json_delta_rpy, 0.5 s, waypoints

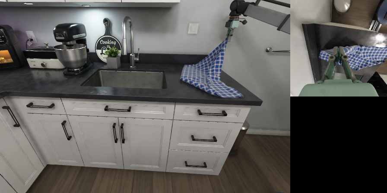R 865 345 1178, 1 -3 -100, -99 -17 0, 2. Base. Camera -341 946 1314, 87 5 -50, 6 -100 1

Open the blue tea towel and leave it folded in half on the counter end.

{"arm": {"position": {"x": 58.7, "y": -58.7, "z": -95.7}, "rotation": {"roll": 0.0, "pitch": 0.1, "yaw": -9.0}, "grip": 0.03}, "base": {"forward": 0.0, "left": -0.1, "turn_left": 0.0}}
